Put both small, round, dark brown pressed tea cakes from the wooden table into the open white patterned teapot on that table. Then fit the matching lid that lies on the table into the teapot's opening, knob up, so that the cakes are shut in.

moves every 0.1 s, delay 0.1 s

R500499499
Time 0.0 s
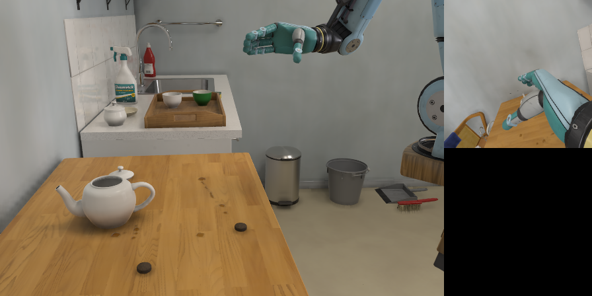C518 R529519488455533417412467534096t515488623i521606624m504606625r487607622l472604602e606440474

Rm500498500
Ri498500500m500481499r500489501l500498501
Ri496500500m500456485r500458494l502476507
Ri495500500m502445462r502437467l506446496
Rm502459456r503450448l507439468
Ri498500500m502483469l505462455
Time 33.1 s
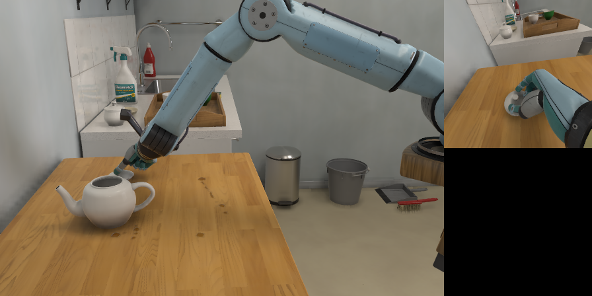C518 R427605526428569512516499599020t515522625i515571626m506544574r490540566l478539559e524502478

Ri500493500
Rt500506499i500493499
Rt500505500i500493500
Rt500505500i500494500
Rt500504500i501494500
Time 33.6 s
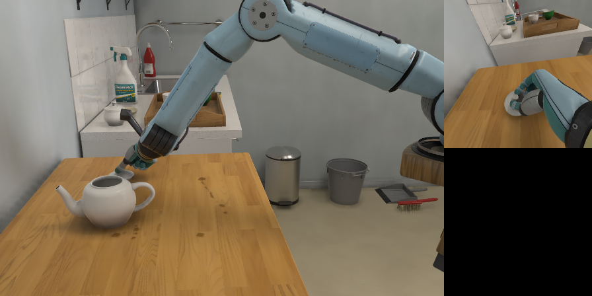C518 R427605526428569512516499599006t515532625i515561626m506544574r490540566l478539559e524502478

Rt500503498i501496498
Rt500508497i501492497m500500497r500500498l501501498
Rt501509497i501491497r500500497
Rm500500497r500500497l501501497
Rm500500497r500500497
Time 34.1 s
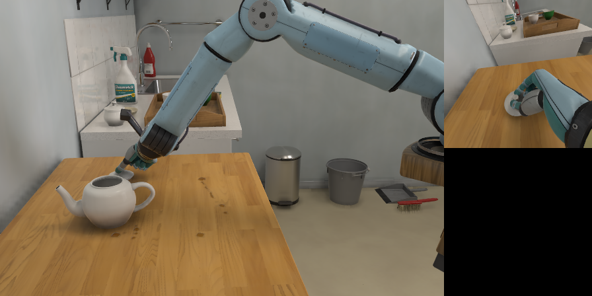C518 R427605526428569512516499599004t515532624i516559626m506544572r490540564l479540557e524502478

Rt501509498m500500497r500500497l500500498
Rm500500497r500500497l500500498
hold
Rm500500497r500501497l500501498
R501494499
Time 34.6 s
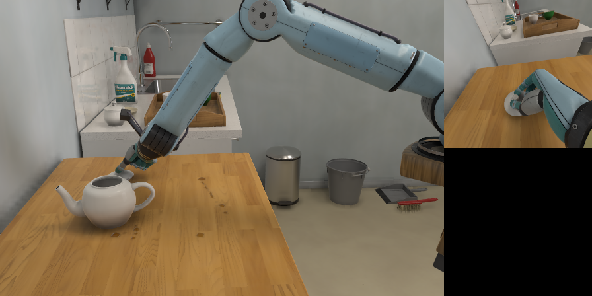C518 R427605526428569512516499599005t515532624i516559626m506544568r490540559l479540554e524502478

R501487498500499500500
R502474492501497500500m500500497r500501498l500501498
R503462483501495500500
R505454470500493500500
R507454458500491500500m500501498r499501499
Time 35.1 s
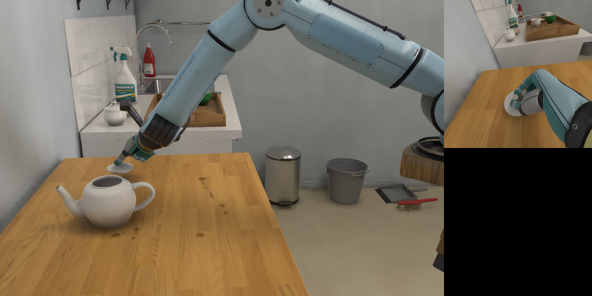C518 R427596522428569510512498599005t515532624i516559626m507544564r490542556l478542551e526496477

R508457449500489500500
R508462443500488500500
R508466441500488500500
R509469440500489500500
R509472439500489500500
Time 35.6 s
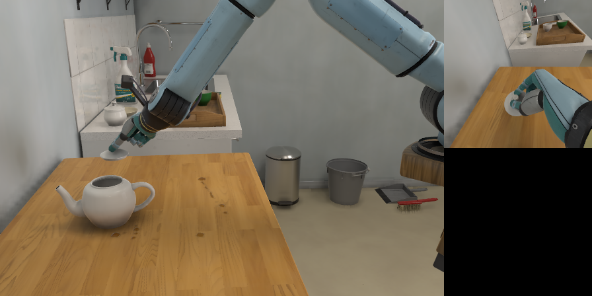C518 R431579500427569498496498600005t515532624i516559626m507545562r490542556l478542551e536479470

R509475438500490500500
R508482443500492500500e513482476
R507490452
R505495466500498500500
R503499482
